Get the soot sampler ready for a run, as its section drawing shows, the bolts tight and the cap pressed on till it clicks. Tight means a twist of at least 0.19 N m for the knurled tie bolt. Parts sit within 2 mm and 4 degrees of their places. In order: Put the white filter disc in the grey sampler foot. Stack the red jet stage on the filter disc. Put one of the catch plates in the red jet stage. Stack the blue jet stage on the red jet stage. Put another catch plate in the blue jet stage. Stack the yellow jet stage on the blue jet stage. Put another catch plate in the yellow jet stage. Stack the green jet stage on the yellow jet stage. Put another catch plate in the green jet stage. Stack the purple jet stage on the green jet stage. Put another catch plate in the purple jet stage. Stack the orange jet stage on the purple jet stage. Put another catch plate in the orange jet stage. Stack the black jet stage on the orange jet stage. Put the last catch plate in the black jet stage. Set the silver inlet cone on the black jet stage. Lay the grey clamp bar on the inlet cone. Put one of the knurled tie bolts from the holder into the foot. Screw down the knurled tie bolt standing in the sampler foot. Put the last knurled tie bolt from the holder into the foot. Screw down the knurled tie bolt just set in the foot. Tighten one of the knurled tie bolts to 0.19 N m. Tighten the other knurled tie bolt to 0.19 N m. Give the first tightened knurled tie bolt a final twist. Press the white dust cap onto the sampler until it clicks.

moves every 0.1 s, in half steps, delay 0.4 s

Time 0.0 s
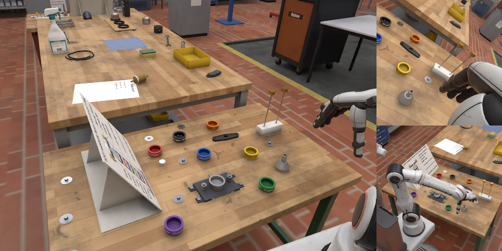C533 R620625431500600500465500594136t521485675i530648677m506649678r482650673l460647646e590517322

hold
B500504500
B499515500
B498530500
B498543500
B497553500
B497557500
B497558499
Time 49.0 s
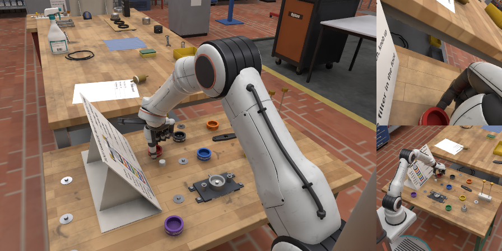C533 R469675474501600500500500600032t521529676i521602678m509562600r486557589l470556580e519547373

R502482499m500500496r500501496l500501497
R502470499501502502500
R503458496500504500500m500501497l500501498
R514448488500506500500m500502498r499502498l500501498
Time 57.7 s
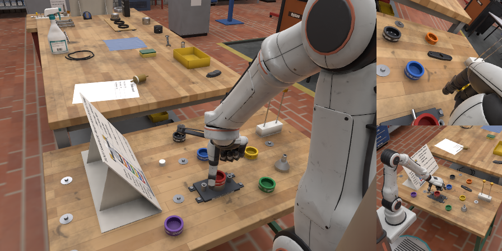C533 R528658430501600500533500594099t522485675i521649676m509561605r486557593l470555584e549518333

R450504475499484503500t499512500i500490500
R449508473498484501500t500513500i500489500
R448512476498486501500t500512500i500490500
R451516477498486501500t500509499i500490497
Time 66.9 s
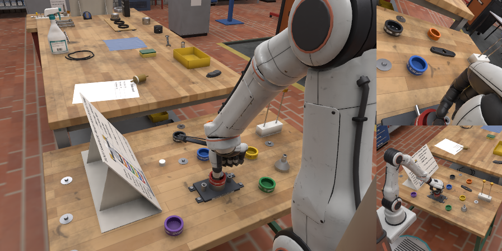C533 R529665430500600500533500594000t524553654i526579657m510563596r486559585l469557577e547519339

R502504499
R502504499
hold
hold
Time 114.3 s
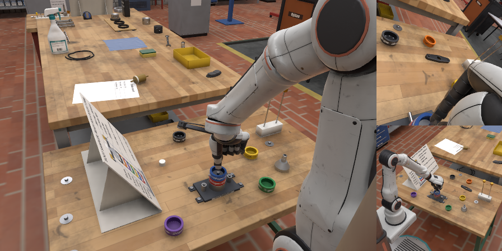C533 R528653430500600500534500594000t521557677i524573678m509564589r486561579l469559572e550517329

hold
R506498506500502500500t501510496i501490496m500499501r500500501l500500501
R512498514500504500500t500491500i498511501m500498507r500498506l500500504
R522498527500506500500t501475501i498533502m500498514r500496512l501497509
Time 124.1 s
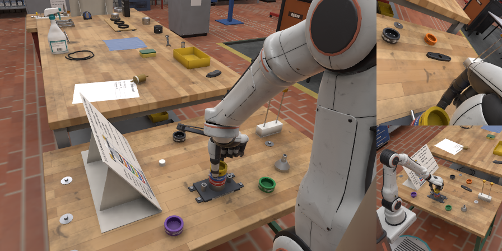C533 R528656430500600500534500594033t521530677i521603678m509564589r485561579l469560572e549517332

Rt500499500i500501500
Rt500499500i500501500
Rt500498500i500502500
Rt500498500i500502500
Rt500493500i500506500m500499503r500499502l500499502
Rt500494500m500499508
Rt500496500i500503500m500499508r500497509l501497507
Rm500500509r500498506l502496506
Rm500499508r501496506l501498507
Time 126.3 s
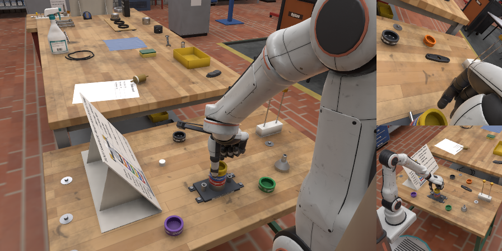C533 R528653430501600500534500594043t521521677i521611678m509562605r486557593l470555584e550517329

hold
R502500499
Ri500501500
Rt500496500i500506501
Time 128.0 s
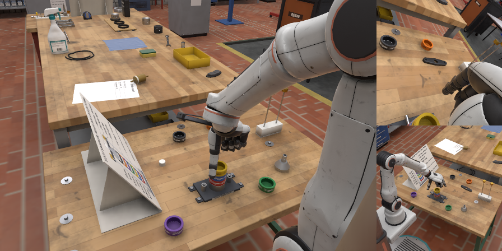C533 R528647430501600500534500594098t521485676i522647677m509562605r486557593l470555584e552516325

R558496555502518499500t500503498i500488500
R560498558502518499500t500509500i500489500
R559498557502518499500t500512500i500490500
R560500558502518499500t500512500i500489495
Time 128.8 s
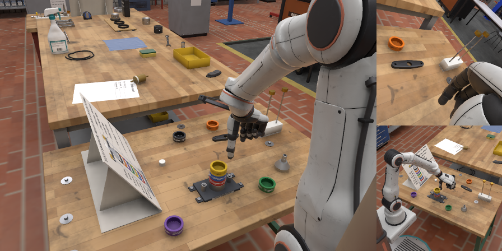C533 R547647449499600499552501585059t522510677i522618678m509562605r486557593l470555584e551519338

R554518557504514498500t500508485i501490495
R556518556502514499500t500504491i501491499
R553516555502514499500t501507491
R552516558504514498500t502511494i501494500
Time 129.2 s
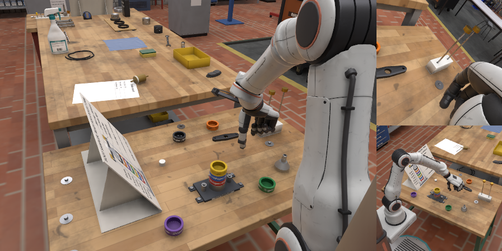C533 R559649461500600499562501579037t522523672i523601659m509562605r486557593l470555584e552522349

R554516557503514496500t502511495i501495500
R554516557503514496500t501508499i500496500
R556518556504514498500t501507500
R553520555502514499500t500498499i500499499
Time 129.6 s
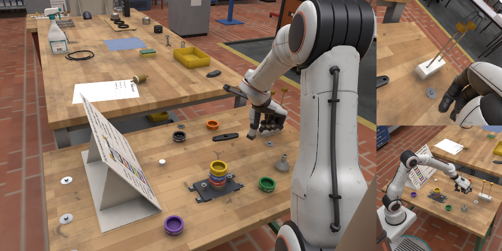C533 R571653474499600498570502572023t523532658i525591657m509562605r486557593l470555584e555528362

R552524553502512499500t500500498i501496498m500500498r500500498l500500499
R544540547504510498500t500501500i500499500m500500501r500500501l500500501
R534554536504510498500t500506501r500500501l500500501
R518562520t500502501r500500501l500500501
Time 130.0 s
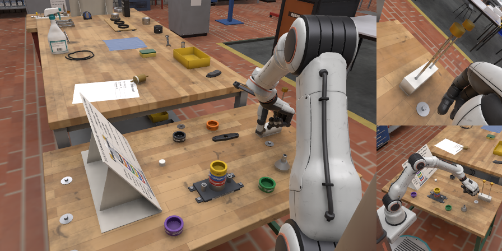C533 R583658487499600499577501564010t524543655i525587657m509562605r486557593l470555584e558537374

R506556506t500504498i500496498m500500498r500500498l500500498
R499540498t500500499i500500499m499500500r500500499l500500499
R498524496t500502500i500501500r500500501
Rr500500501
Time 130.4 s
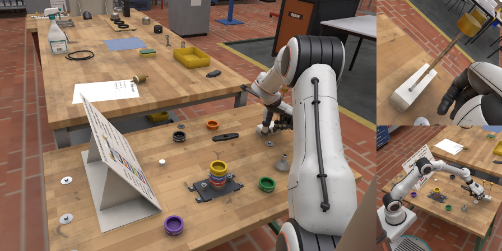C533 R592668497499600498582502558007t524545655i525586657m509562605r486557594l470555585e562548384

R499502498t500501501
hold
hold
hold
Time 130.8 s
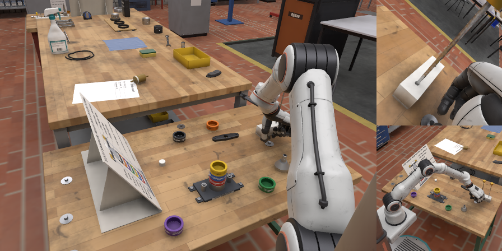C533 R592676497500600499582501558006t524546654i525585656m509562605r486557593l470555584e562553388

hold
R499496498
R496496497
hold
R499498498
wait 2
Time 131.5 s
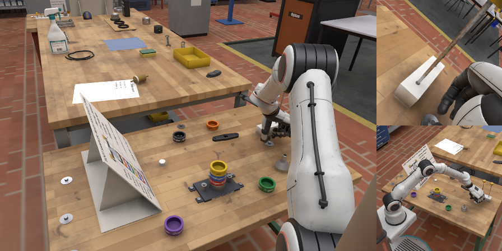C533 R592676497500600500582500558005t525547655i525586656m508562605r486557594l470555584e562553388

R501502497
R501506497
R502508499
R500508500
R499510498
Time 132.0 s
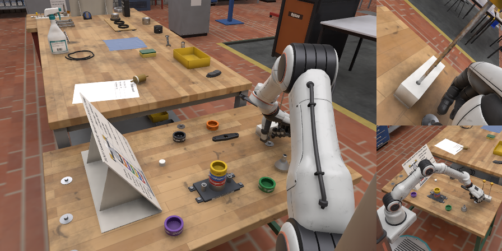C533 R592676497500600500582500558005t525547655i525586656m508562605r486557594l470555584e562553388

R498510496
R499510498
R499508498
R499504498
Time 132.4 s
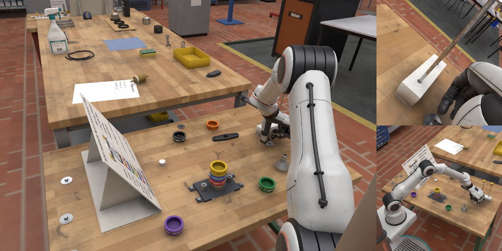C533 R592678497500600500582500558005t525547655i525586656m508562605r486557594l470555584e562554389

R499500498
R501500497
R501502497
hold
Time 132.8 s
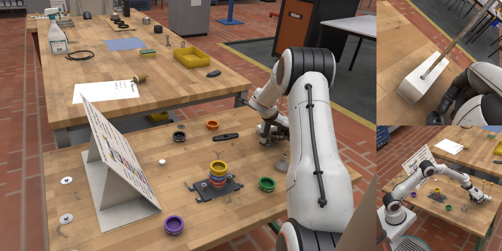C533 R592680497500600500582500558005t525547655i525586656m508562605r486557594l470555584e562556390

R499500498
hold
hold
hold
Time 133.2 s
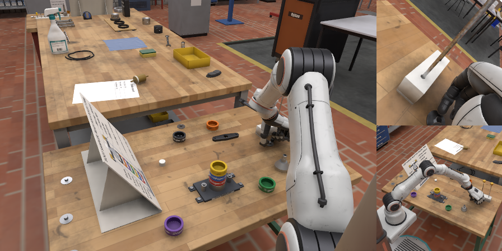C533 R592681497500600500582500558005t525547655i525586656m508562605r486557594l470555584e562556390

Rt500505500i500495500
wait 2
Rt500503500i501495500
Rt500503500i501495500
Rt500498500i500499500
Rt500501498i500498498m500500498r500500498l501500499
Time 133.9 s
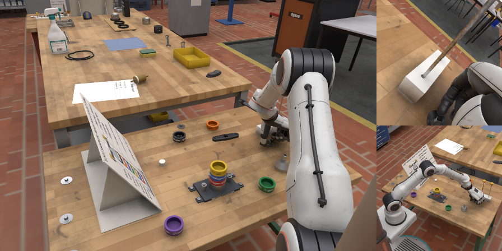C533 R592681497500600500582500558000t525551655i525583657m508562605r486557594l470555584e562556390

R499500498t500502498m501500495r500500496l501501496
Rt500504498i500496498r500500496
Rm500500495r500500496l501501496
Rm500500496r500500496l500501497
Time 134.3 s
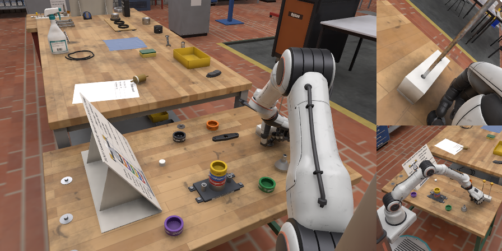C533 R592681497500600500582500558000t524552655i526581658m508562605r486557594l470555584e562556390

Rt501503499m500500496r500501496l500501497
Rm500500496r500501496l500501497
R501496497m500500496r500501496l500501497
R499494498
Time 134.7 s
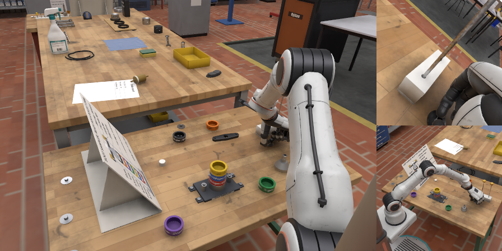C533 R592681497500600500582500558000t524552654i526580656m509562600r486557589l470556580e562556390

R499488498m500501497r499502498l500501498
R501480497
R501470497r499502499
R499460498t500502500i500499500m500500501r500501500l501499501
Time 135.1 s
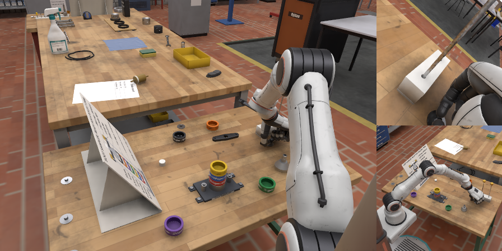C533 R592681497500600500582500558000t525552654i526580656m509562595r486558584l470558576e562556390

R493450492m500500503r500500502l501499502
R486440483500496500500m500500504
R475442471500492500500t500502499i500498499r500499502l501499502
R463450461500490500500
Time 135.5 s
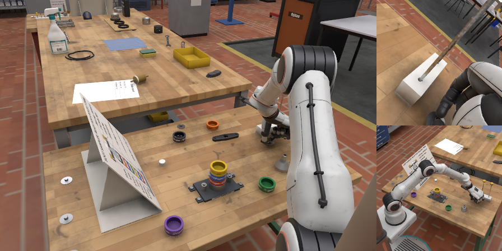C533 R592678497500600500582500558000t525552654i526579656m509563592r485559582l469559574e562554389

R457462455497490499500r500500501
R455468452497490499500t500503499i500497499
R450470447498488501500m500500499r500500499
R452470446498488501500i501496498r500501498l500501499
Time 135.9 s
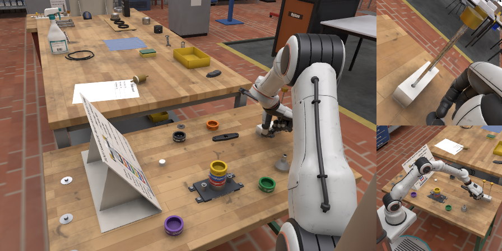C533 R589666494500600500580500560000t525553654i526579657m509563595r486559584l470558576e561546382

R452470446498488501500t501504498m500500498r500501497l500501498
R453472448498488501500m500500498l500501498
R453474448498486501500m500501498
R453478448496486502500m500501498r500501499l500500499
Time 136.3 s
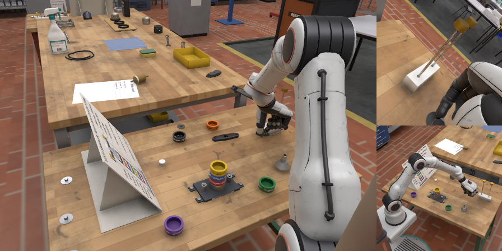C533 R579659484501600500575499566000t525553655i526579657m509563595r486559585l470557577e557536372

R452482446497486504500
R449484446499486503500
R449488446498486501500
R449492446498484501500
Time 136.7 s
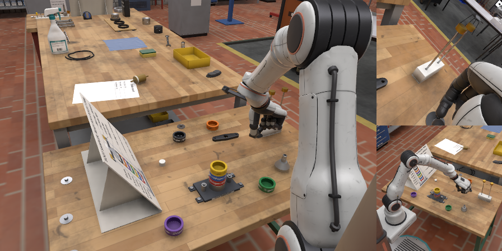C533 R569653472501600501568499573000t525553655i526579657m509563593r486560583l469558575e554528361

R449496446498484501500
R449498446498484501500
R448498447498484501500
R448498444496484502500
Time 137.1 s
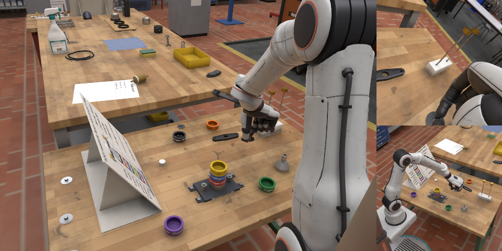C533 R558649461501600501560499580000t525553655i526579657m509564592r486560582l469558574e552523350

R448500444496484502500
R450500447499484503500
R451502449499484503500
R455506452498486501500
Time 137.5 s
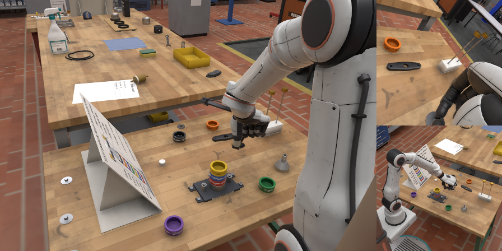C533 R547649449501600501550499587000t525553655i526579657m509564592r486560582l469558574e551519340

R462512459498490501500
R471516468496494502500
R480516477496496502500
R488512486
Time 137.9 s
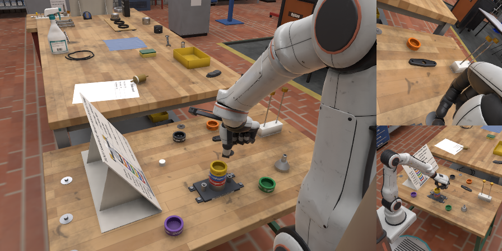C533 R536649438501600501539499592000t525553655i526579657m509564592r486560582l469558574e551517331

R496508493t500503499i500497499m500499501
Rm500499502r500499501l501500501
Rm500499503r500499502l501499502
Rm500500503r500499503l501499503
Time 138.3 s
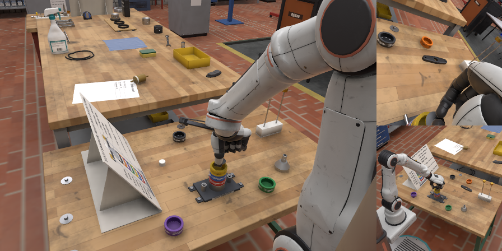C533 R529652430501600500534500594000t525553655i526579657m509564592r486560582l469558574e551517328

hold
hold
hold
R502500499
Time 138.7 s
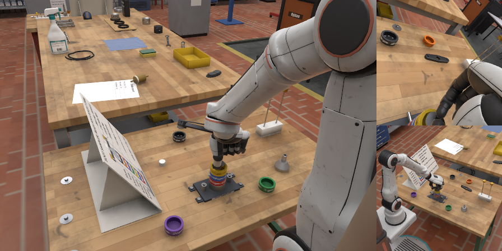C533 R528653430501600500534500594000t525553655i526579657m510562593r486560583l469558575e550517329

hold
Rm499500501
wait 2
R500504500
R500508500
R500510500
R500508500
R502508499
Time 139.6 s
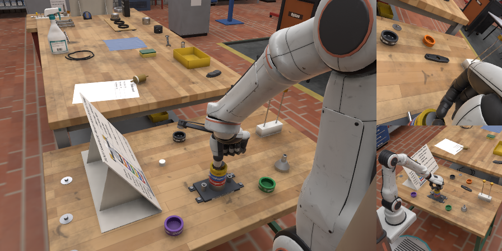C533 R529653430500600499534500594000t525553655i526579657m509562596r486559585l470557577e550517329

R502508499
R502506499
R502504499
R502504499
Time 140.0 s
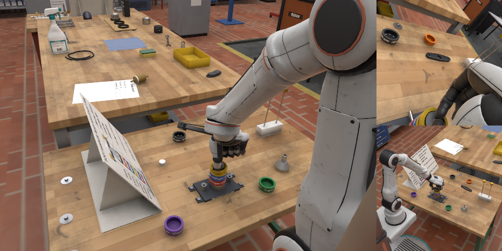C533 R528655430500600499534501594000t525553655i526579657m509562596r486559585l470557577e550517331

hold
hold
hold
Rt500501499i500499499
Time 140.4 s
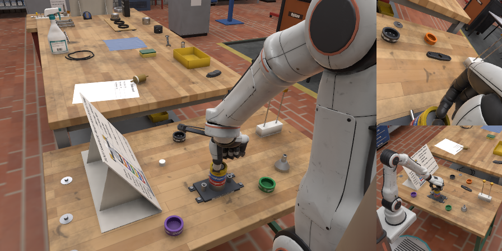C533 R528657430500600499534500594000t525553655i526579657m509562596r486559585l470557577e549517332

Rt500500501i500499500
R500500500t500499500i500501500
Rt500498500i500502500
Rt500496500i499505500m500500503r500499503l500499502
Rt500497500
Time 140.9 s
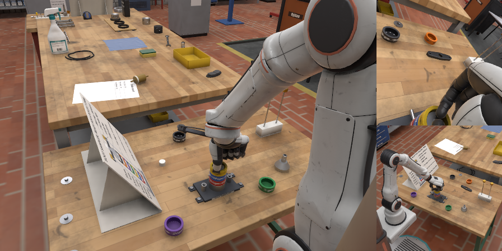C533 R528657430500600499534500594000t525553655i526579657m509562596r486559585l470557577e549517332

Ri499504500m500500503l500500502
Rm500500502r500500502l500500502
Ri499504501
hold
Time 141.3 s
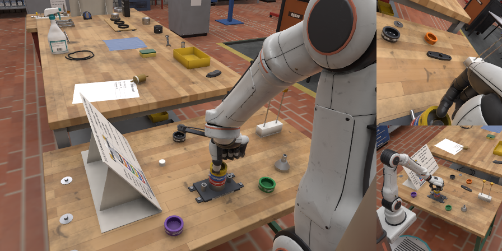C533 R528657430500600499534500594000t525550655i526581657m509562598r486559587l470556578e549518333

Rm500500501
hold
Ri499504501
R503494501
R503486501
R502474499i500502501
R502462499i500498500m500500502r500499502l501500502
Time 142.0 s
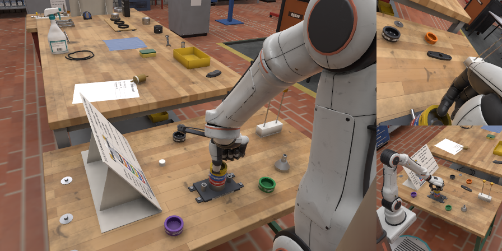C533 R528657430500600499534501594001t525550654i525583656m509562600r486558589l469556581e549518332

R500460500m500500503
R500470500i500497499m500500503r500500503l500500502
R502482499m500500503r500500503l500499502
R502492499
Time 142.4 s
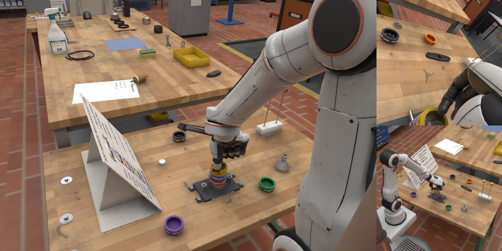C533 R529655430500600500534500594003t525550655i525587657m509562601r486558589l469556581e550517330

hold
hold
hold
Rt500499501i500502503
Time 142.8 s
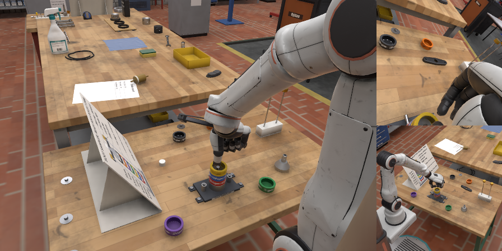C533 R529648430500600500534500594002t524549655i525584657m509562604r486558593l469556583e552516325

Rt500490510i497515514
Rt499466522i495539522
Rt498448520i496554516
Rt500451510i499545504
Rt498469499
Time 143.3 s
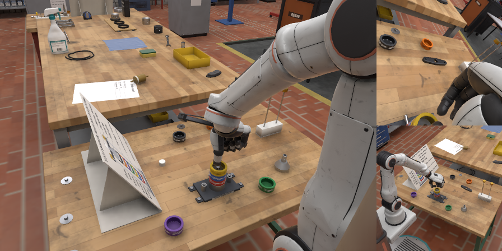C533 R529648430500600499534500594003t524549656i525586659m509562605r486558594l470555584e552516325

Rt498486498i501509498
Rt498494498
hold
hold
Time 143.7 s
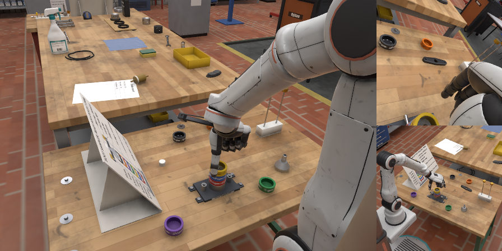C533 R529648430500600499534500594087t523494678i521643678m509562605r486558594l470555584e552516325

Rt500499500
hold
hold
hold
Rt500501500i500498500
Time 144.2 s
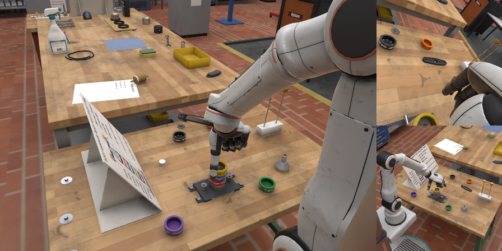C533 R529648430500600499534500594098t521485675i521647677m509562605r486558594l470555584e552516325

Rt500505501i500495501
R500500500i500495501
Rt500508501i500500499
Rt500507501i500502499
Rt500506500i500503498
